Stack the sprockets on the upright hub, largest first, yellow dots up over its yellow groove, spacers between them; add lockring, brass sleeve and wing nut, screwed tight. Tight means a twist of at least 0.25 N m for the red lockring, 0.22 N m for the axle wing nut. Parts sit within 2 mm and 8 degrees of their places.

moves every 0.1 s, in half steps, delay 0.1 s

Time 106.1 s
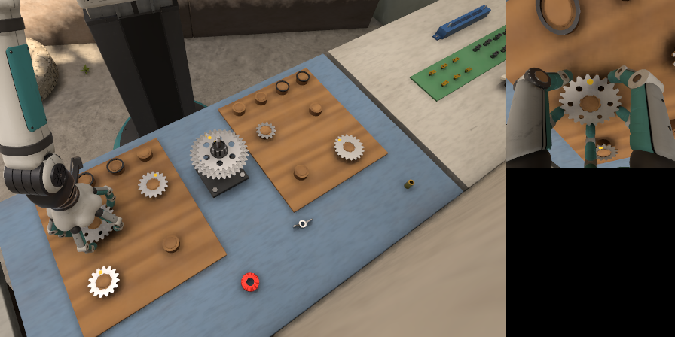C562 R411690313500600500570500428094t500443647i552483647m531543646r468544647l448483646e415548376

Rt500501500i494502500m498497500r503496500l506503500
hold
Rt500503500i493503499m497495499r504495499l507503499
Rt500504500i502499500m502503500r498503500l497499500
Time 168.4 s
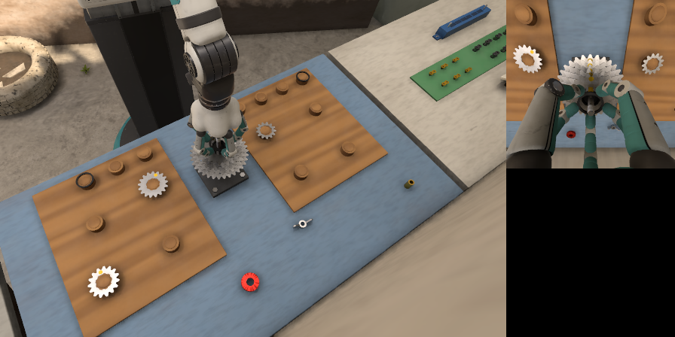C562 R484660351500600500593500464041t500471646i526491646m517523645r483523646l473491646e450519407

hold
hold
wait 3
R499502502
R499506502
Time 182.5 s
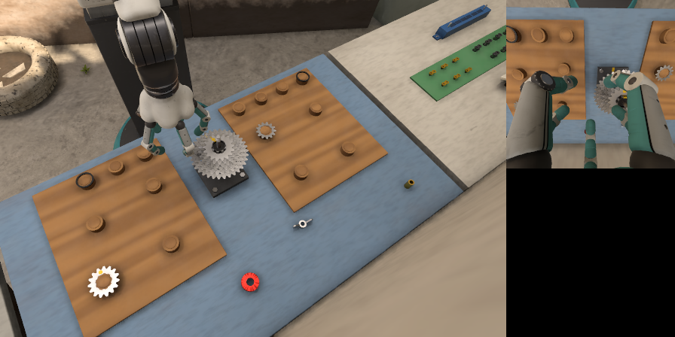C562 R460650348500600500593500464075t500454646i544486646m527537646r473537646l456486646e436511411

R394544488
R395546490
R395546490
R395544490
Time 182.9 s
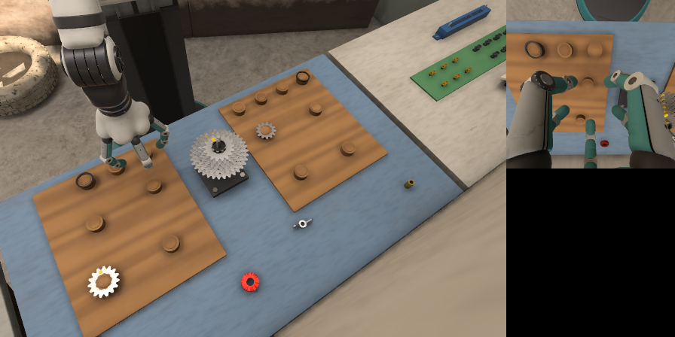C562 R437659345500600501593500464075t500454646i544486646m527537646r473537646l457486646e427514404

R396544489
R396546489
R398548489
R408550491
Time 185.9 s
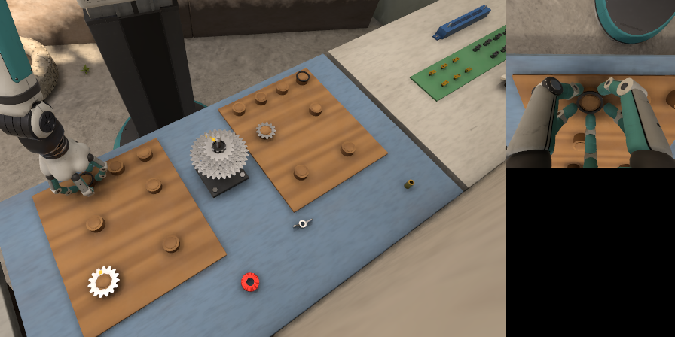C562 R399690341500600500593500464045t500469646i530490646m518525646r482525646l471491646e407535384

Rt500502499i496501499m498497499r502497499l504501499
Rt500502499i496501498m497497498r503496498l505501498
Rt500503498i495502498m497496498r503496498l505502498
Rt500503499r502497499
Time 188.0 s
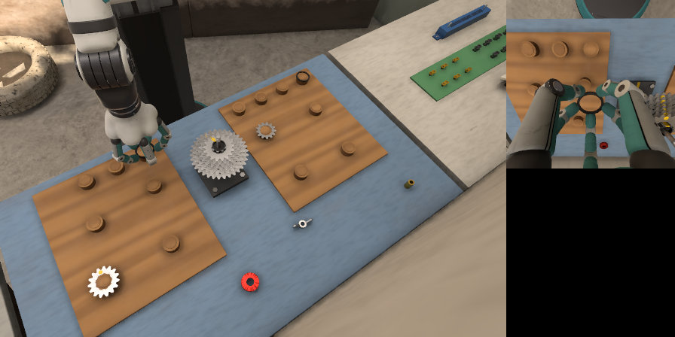C562 R446659346499600500593501463040t500472646i526491646m516522646r483523646l474491646e430515404

R595452513
R595454513
R596460511
R595470513
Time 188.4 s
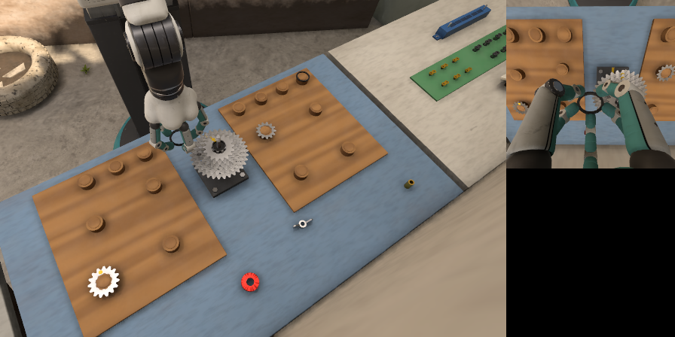C562 R466650349499600500593501463040t500472646i526491646m516522646r483523646l474491646e438512411

R585492511
R567516509
R540544506
R518560504
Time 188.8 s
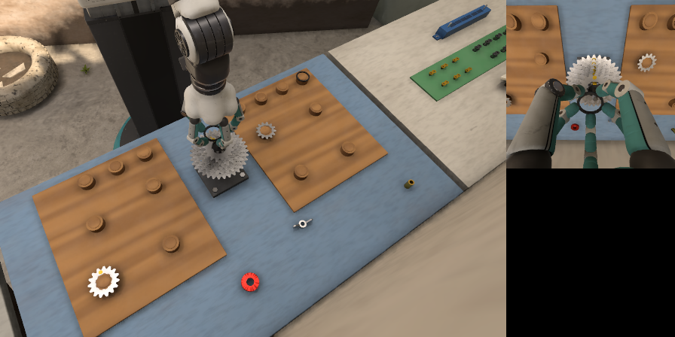C562 R483650351499600500593501464040t500472646i526491646m516522646r483523646l474491646e446514412

R504552501
R497534501
R497514503
R497504503
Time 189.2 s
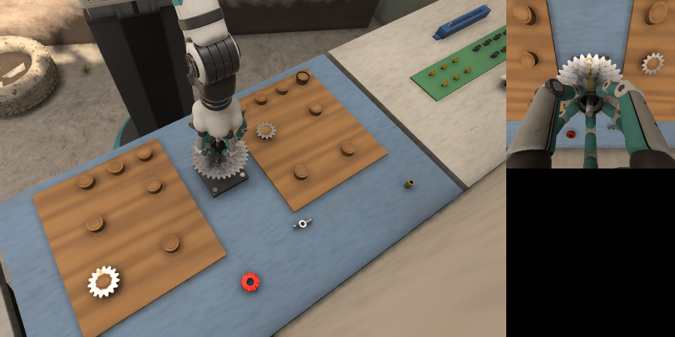C562 R485660351499600500593501464040t500472646i526491646m516522646r483523646l474491646e450519407

hold
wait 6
R496498501
hold
hold
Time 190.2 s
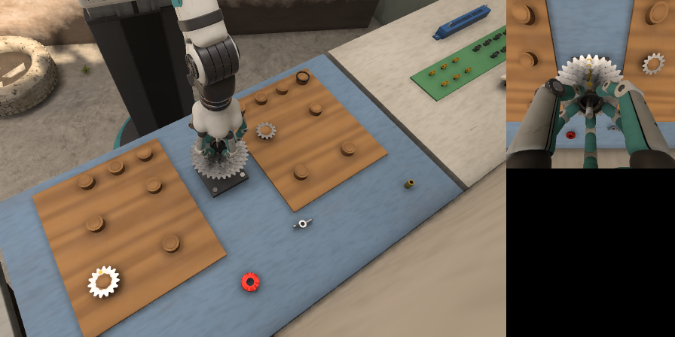C562 R485660351500600500593500464040t500472646i526491646m516522646r483523646l474491646e450519407

hold
R497500501
R495502502
R495504502
R497504503
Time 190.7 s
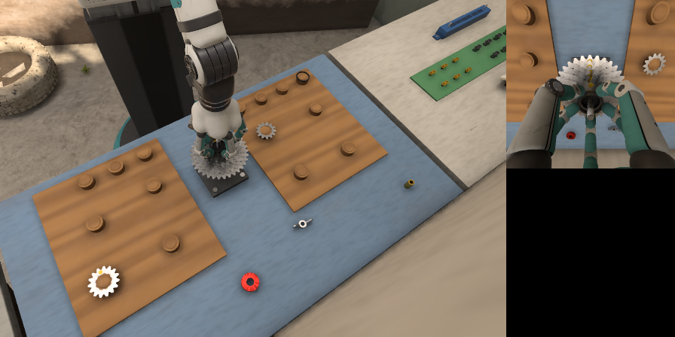C562 R484661351500600500593500464040t500472646i526491646m516522646r483523646l474491646e450519406

R499504502
R497504501
hold
hold
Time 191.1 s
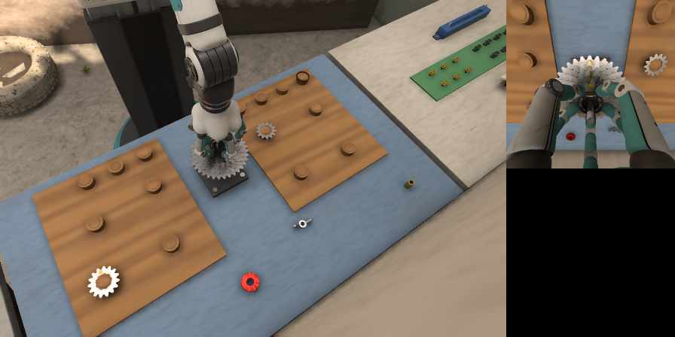C562 R484662351500600500593500464039t500472646i526491646m516522646r484523646l474491646e450520406

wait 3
R497498501500498500500t500501500i498500500m499498500r501498500l503501500
Rt500499500i499500500m500499500r500499500l501500500
R497500501500498500500i501500500m500501500r500501500l499500500
Rr499501500
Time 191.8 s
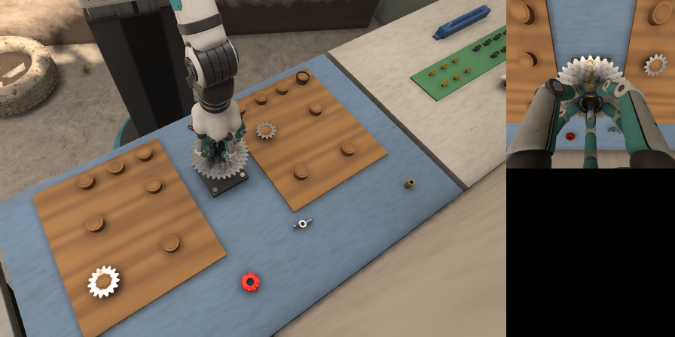C562 R484662351500600500593500464041t500471646i527491647m517522646r483523646l473491647e450520406

Rt500499500i502499500m501501500l498500500
Rt500498500m501501500r499502500l498499500
Rt500495500i506498500m504505500r496505500l494498500
Rt500494500i509497500m506508500r495507500l491497500
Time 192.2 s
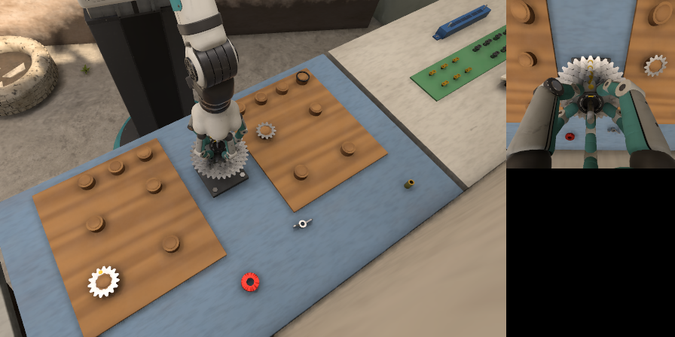C562 R484662351500600500594500465043t500470646i528491646m517523646r483524646l472491646e450520406

Rt500495500i510497500m506508500r494507500l491497500
Ri508497500m505507500r495506500l492497500
hold
Ri501500501m501502501r498502501l498499501
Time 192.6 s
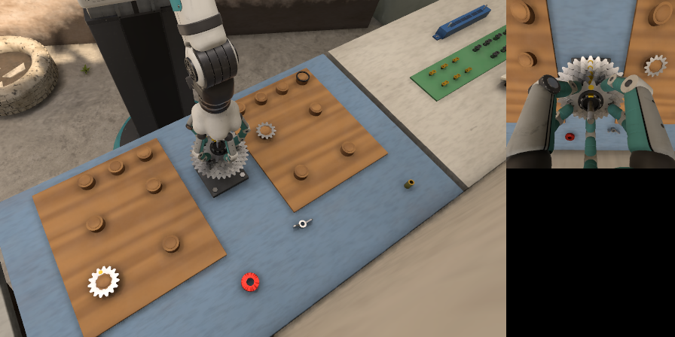C562 R484662351500600500594500465060t500464646i538488646m523532646r477531646l462488646e450520406

R497496501t500495501i501500501m501501501r497504501l499500501
R497484501t500492500i504499500m502503500r497504500l496499500
R497470501t500489500i507498500m504506500r496506500l494498500
R494448498t500489500i509497500m506508500r495507500l491497500
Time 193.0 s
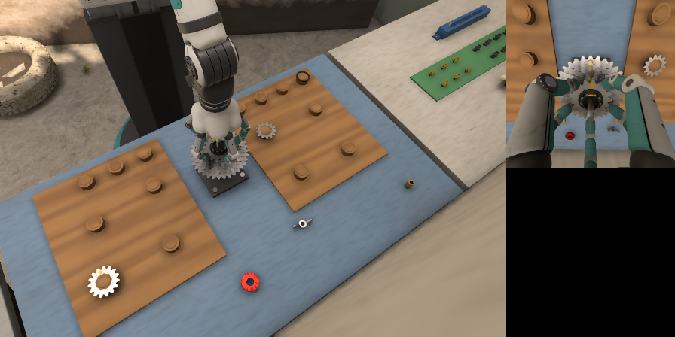C562 R484660351500600500594500465070t500458646i541487647m525535647r474535646l459487647e450520406

R487434489t500489500i510497500m507509500r494508500l490497500
R471436468t500490500i510497500m506508500r494508500l490497500
R456454450m504506500r496506500
R441482432
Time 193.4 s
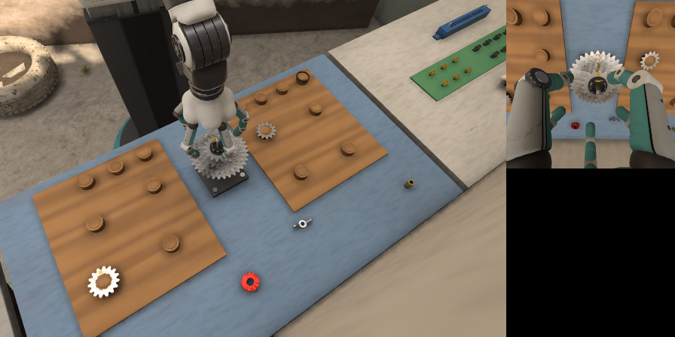C562 R480648347500600500594500465094t500445646i552483647m532544647r468544647l448483647e445514411

R432502423i502499500
R429520420500498500500
R430528422
R431534425498498499500
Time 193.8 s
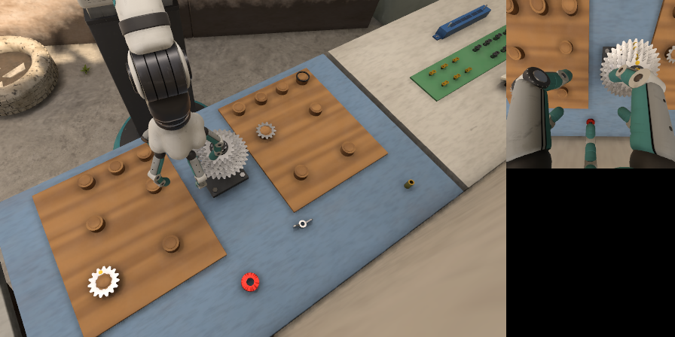C562 R467650330500600501594500466098t500443646i554482647m533546647r466546647l446483647e440518403

R431538425
R431540425497498501500
R433540425499496502500
R433540425
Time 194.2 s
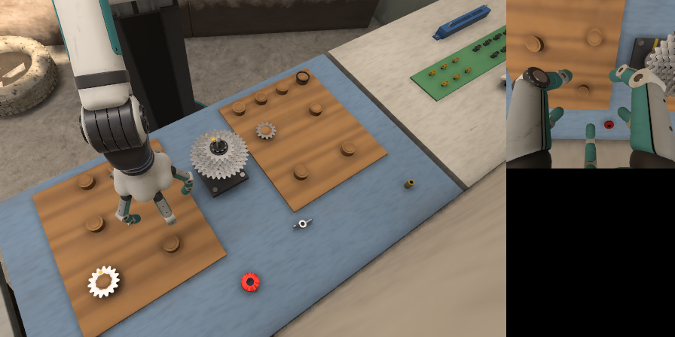C562 R453658314500600501594500467098t500443646i554482647m533546647r466546647l446483647e435528391

R432540427498498499500
R432540427498498499500
R433540425498498499500
R435542426497498501500
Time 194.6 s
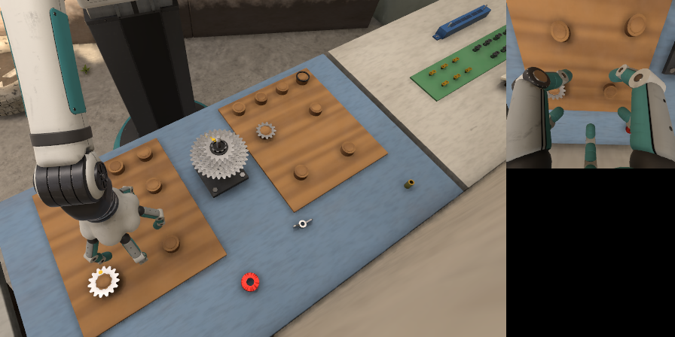C562 R439667297500600501595500469098t500443646i554482647m533546647r466546647l446483647e429542380

R436544429497498501500
R444546438
R452548449
R471540468
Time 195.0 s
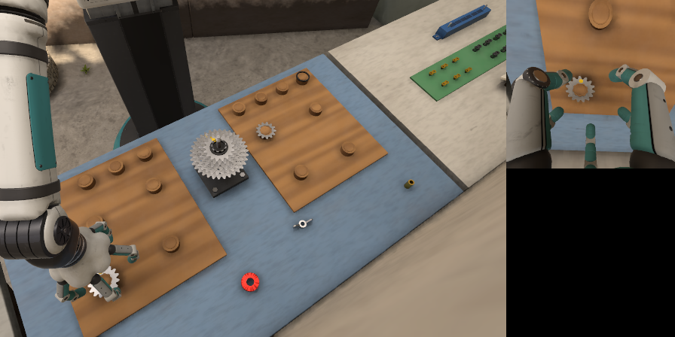C562 R426677283500600501595500470098t500443646i555482647m533546647r466546647l446483647e423561372

R488528487
R497512497
hold
R499500502
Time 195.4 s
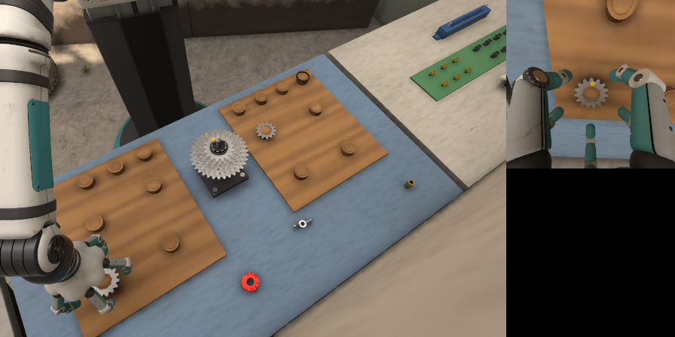C562 R423683279500600500595500470098t500443646i554482647m533546647r466546647l446483647e421572369

hold
hold
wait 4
R501498503
hold
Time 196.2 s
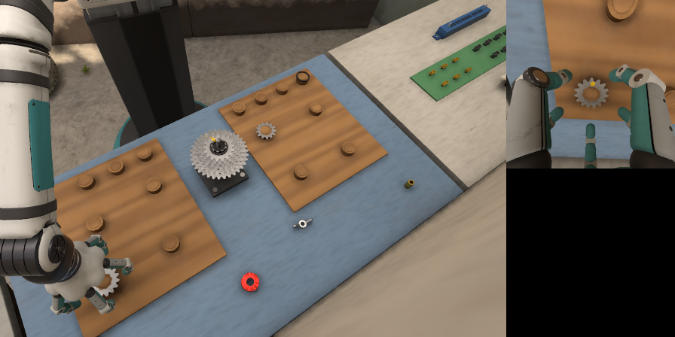C562 R423683279500600500595500470098t500443646i554482647m533546647r466546647l446483647e421572369

R501496503
hold
hold
R501518503t500502500i498501500m499498500r501499500l502500500
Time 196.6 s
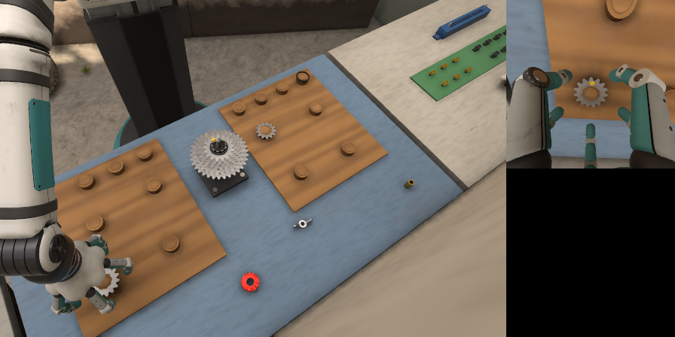C562 R424683279500600500595500470098t500443646i554482647m533546647r466546647l446483647e421571369

R503534503500504500500t500505500i495502500m497496500r503496500l505502500
R503536503t500509500i492503500m495493500r505493500l508503500
R502524501t500510500i490503500m494491500r506491500l510503500
R499512502t500511500i489503500m493491500r507490500l511503500
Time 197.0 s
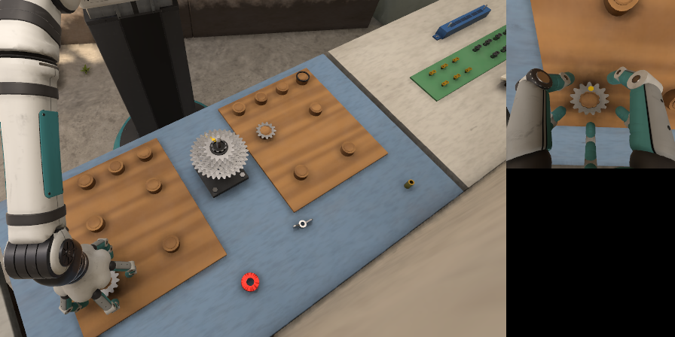C562 R424689279500600500595500468086t500449646i549484647m530542647r470542647l451484647e421576369

Rt500511500i489503500m493490500r507490500l511503500
R499498502t500502499i496501499m498497499r502497499l504501499
Rt500502499i496501499m498496499r502497499l504501499
Rt500502500i498501500m499498500r501499500l502501500
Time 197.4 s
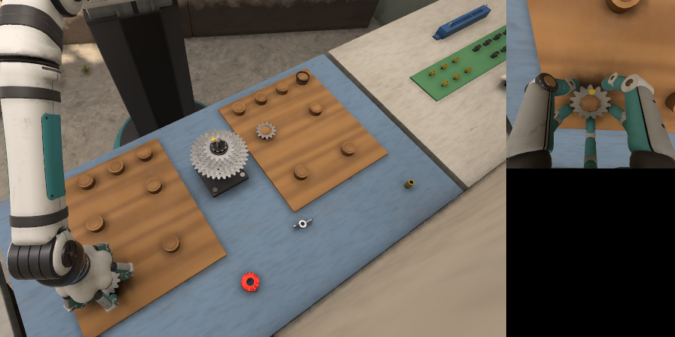C562 R424690279500600500595500468066t500459646i539487646m524533646r476533646l461487646e421578368

Ri496501501m498497501r502497501l503501501
Rt500503501i501500501l499500501
Rt500501500i497501499m498498499r501498499l503501499
Rr501499499
Rt500500499
Rm499499499
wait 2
R499484502t500501500
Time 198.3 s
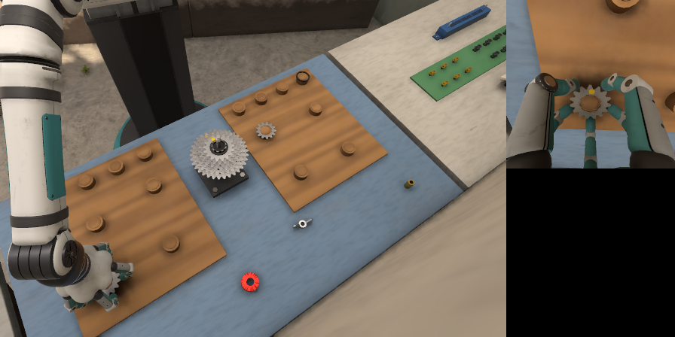C562 R424690279500600500595500468063t500460646i538487647m523531646r477532646l463488646e421578368

R502468505
R512452519
R529444538
R548442557m500498500
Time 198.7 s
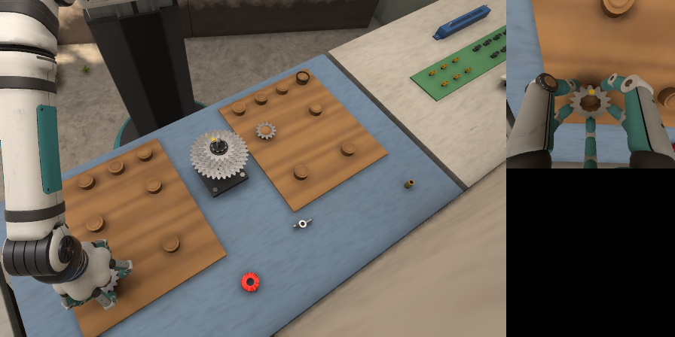C562 R425685281500600500595500468063t500460646i538487647m523531646r477532646l463488646e422571369

R559446572
R565448580500498500500
R567448581
R565450580503498499500
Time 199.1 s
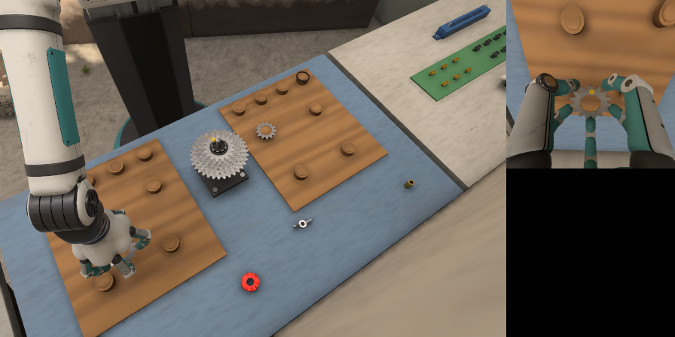C562 R437673294500600499595500469063t500460646i538487647m523531646r477532646l463488646e428549376

R566450578503498499500m498499499
R566450578
R566450578502498501500
R565450580m499499500r500499500
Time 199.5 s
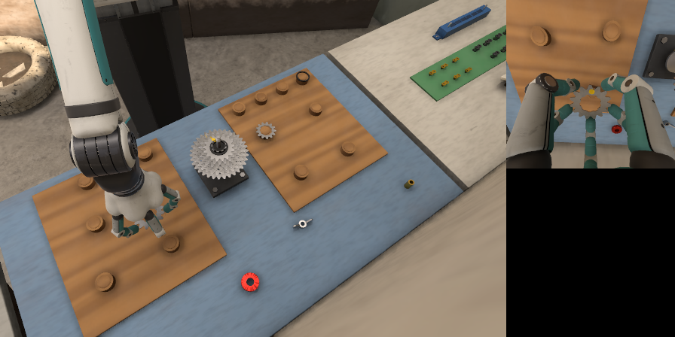C562 R451663311500600499595500470063t500460646i538487647m523531646r477532646l463488646e434533387

R565452580501498498500
R565452580501498498500
R565454580
R567460581502498501500
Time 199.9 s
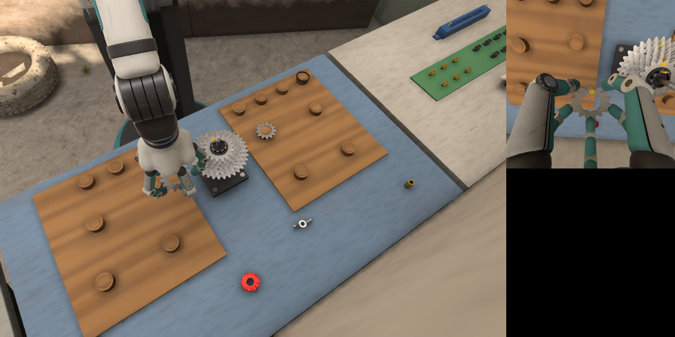C562 R465653328500600499596500471063t500460646i538488647m523531646r477532647l463488646e440521399

R567470581
R562490575503498499500
R553512566
R534540542
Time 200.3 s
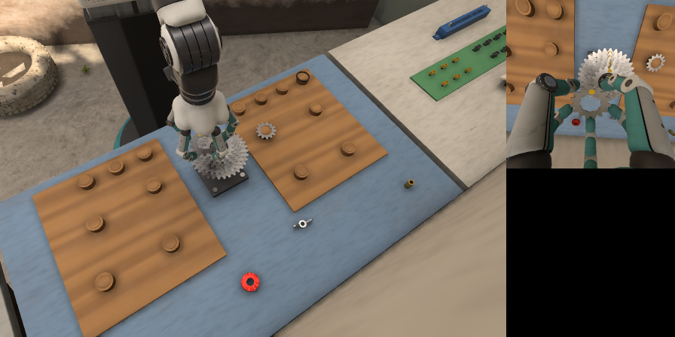C562 R480647345500600500596500472063t500460646i538488646m523531646r477532647l463488646e444514410

R516560521
R502556507
R497538503
R497516503
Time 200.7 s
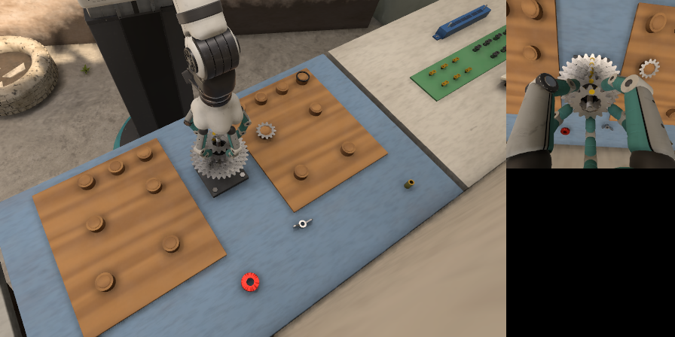C562 R485658351500600501596500473063t500460646i538488646m523531646r477532647l463488646e449518408

hold
hold
hold
hold
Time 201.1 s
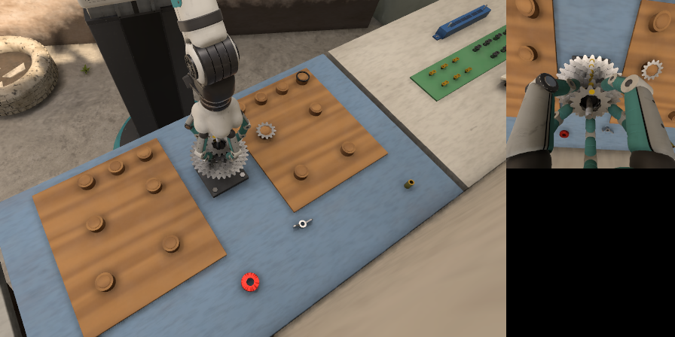C562 R485660351500600500596500473063t500460646i538488646m523531646r477532647l463488646e450519407

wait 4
R496498501
hold
hold
hold
R497502501498500499500
R496506501i498500499m500498499
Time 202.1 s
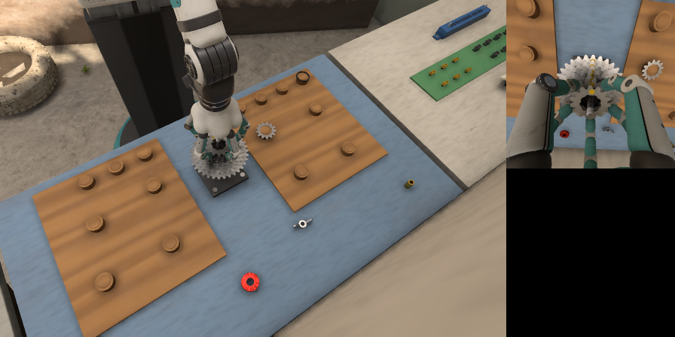C562 R485660351500600500596500473063t500460646i538488646m523531646r477532647l463488646e450519406

R496506501
R497504501
Rm499499500r500498499
R497500503
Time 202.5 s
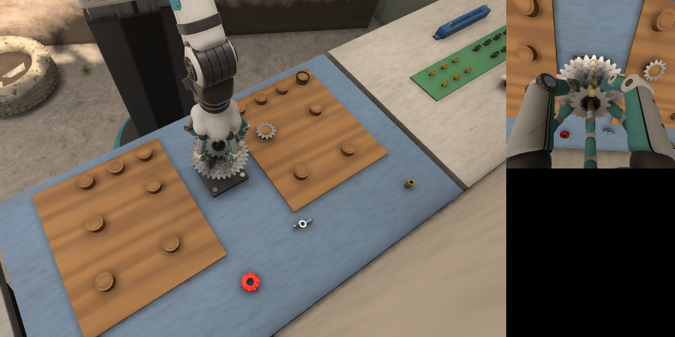C562 R484662351500600500596500473063t500460646i538487646m523531646r477532647l463488646e450520406

R496498501
R496498499
R499498497r501499500
R500498500
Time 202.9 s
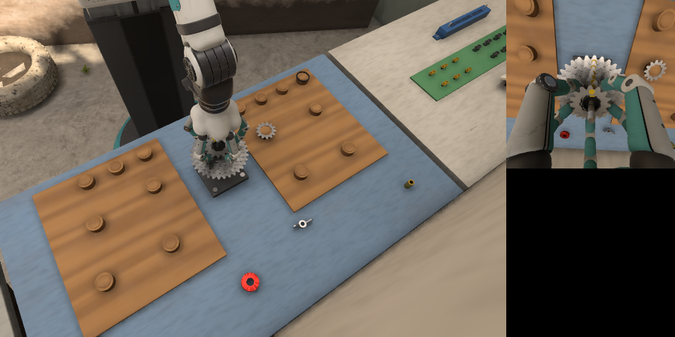C562 R484662351500600500596500473063t500460646i538487646m523531646r476531646l463487646e450520406

R501498503
R501498504
R496498505
hold
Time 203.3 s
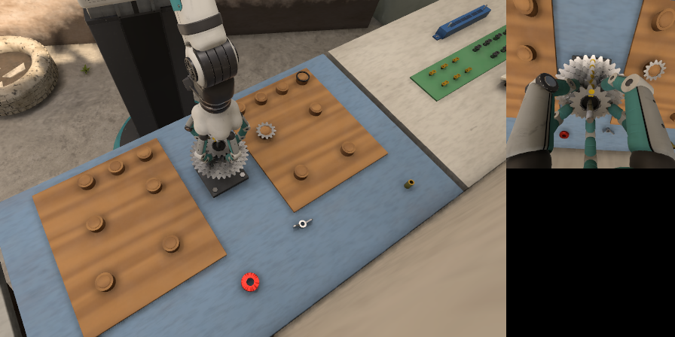C562 R485662351500600500596500473063t500460646i538487646m523531646r477532646l463487646e450520406

R496498501
R496500499i498501500m498499500
hold
R497498501
hold
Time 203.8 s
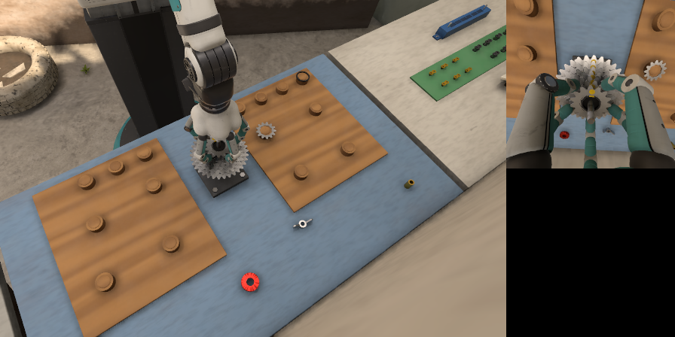C562 R484662351500600500596500473063t500460646i538487646m523532647r477532646l463488646e450520406

Rm499498499
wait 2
R497498501499498502500t500500499m499499500r501499500l501501500
Rt500497500i501500500m501502500r499502500l498500500
R497498501500498500500t500494500i505499500m504505500r497505500l494498500
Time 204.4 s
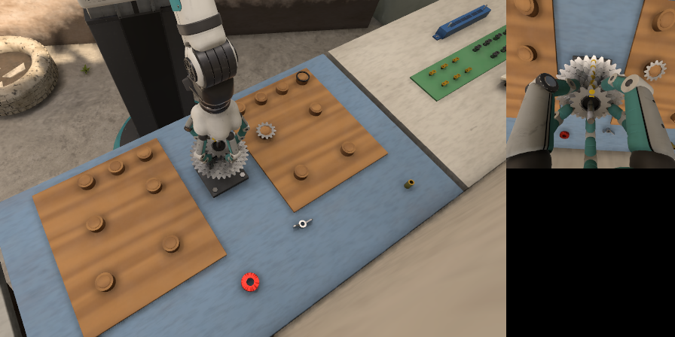C562 R484662351500600500596500473063t500460646i538487646m523531646r477532646l463488646e450520406

Rt500494501i506498500m504506500r496505500l494498500
Rr497504500
hold
hold
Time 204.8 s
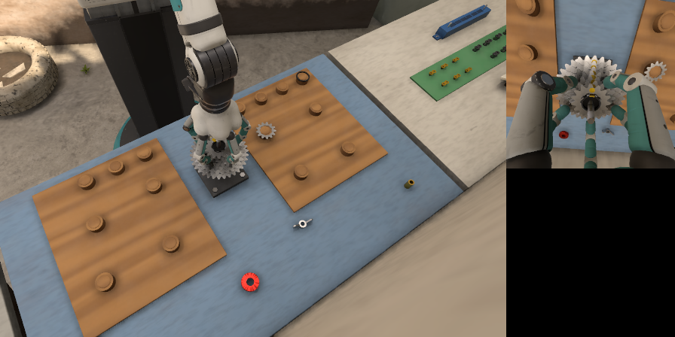C562 R484662351500600500597500474075t500454647i543486646m527537646r473537647l457486647e451520406

hold
hold
R497486501
R499472502
R500448506
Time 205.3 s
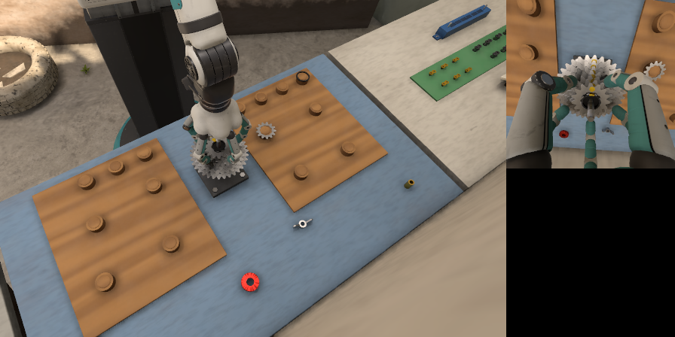C562 R484660351500600500597500474077t500454647i544486646m527538646r473538647l456486647e450520406

R504432512
R520436528
R534454548
R548480568
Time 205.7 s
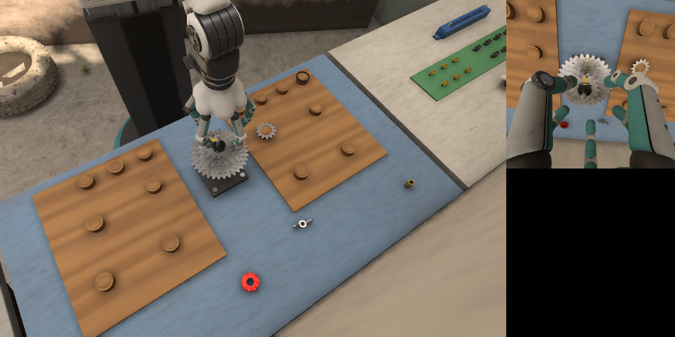C562 R488648355500600499597500474077t500454647i544485646m527538646r473538647l456486647e447513413

R557502579
R559518585503500499500
R559524585501502498500
R557530584501504498500
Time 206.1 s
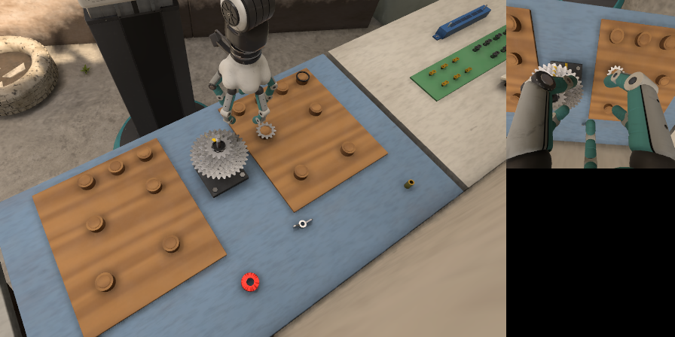C562 R500650372500600500596500474077t500454647i544485646m527538646r473538647l456486647e452511421

R557534584501504498500
R558536582503504499500
R558534582503504499500
R558532582501504498500
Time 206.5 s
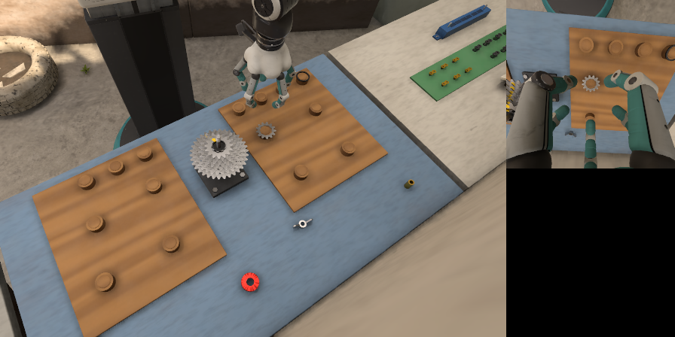C562 R513657390500600500596500471077t500454647i544485646m527538646r473538647l456486647e461514426

R557532584501504498500
R558534582501506498500
R558534582
R558534582500504500500
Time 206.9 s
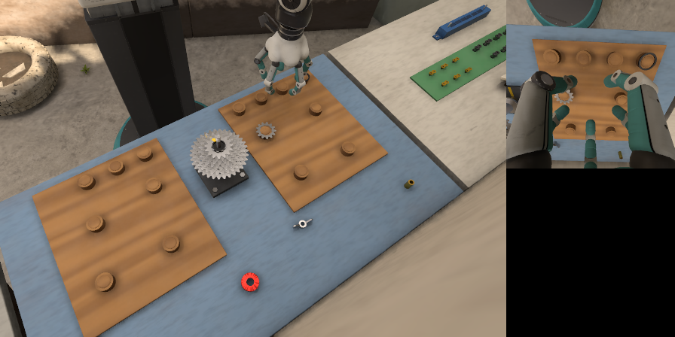C562 R526665407500600500594500467077t500454647i544485646m527538646r473538647l456486647e471518431

R558532582500504500500
R558534582501504498500
R557536579
R549540570501502498500
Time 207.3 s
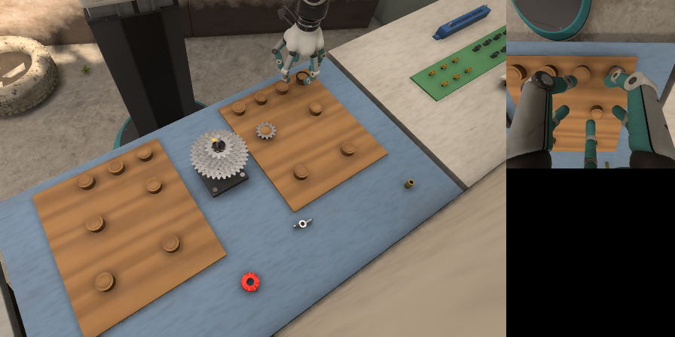C562 R539673425500600500593500464077t500454647i544485646m527538646r473538647l456486647e481525439

R539542558
R523538536
R511528517
R501514504
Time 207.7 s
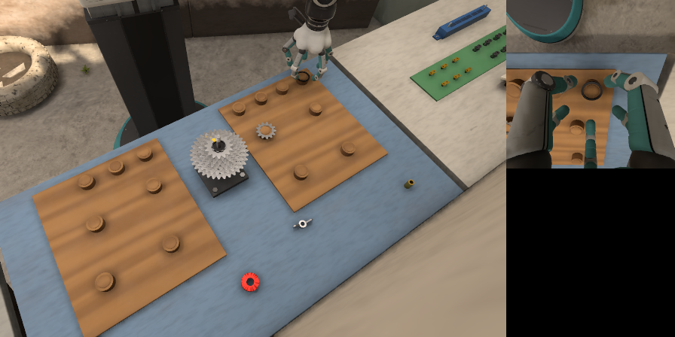C562 R546681435500600499593500464077t500454647i544485646m527538646r473538647l456486647e489533445

hold
hold
hold
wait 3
R500516500t500504500i497501500m498497500r502497500l503501500
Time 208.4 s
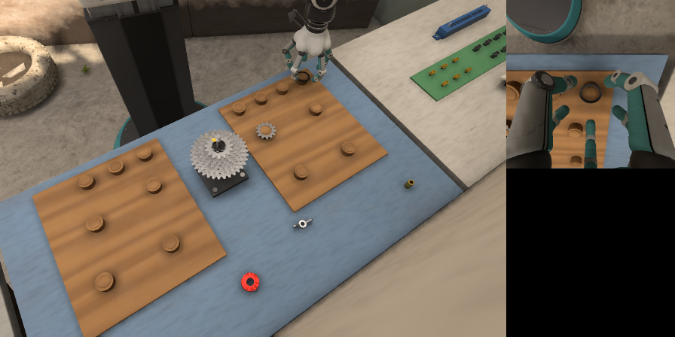C562 R546682435500600500593500464077t500454647i544485646m527538646r473538647l456486647e491534445

R500532500t500507500i494502500m496494500r504494500l506502500
R497536501t500510500i491503500m494492500r506492500l509503500
R497526501t500511500i489504500m494491500r507491500l511504500
R496514501t500511500i489504500m493491500r507491500l511504500
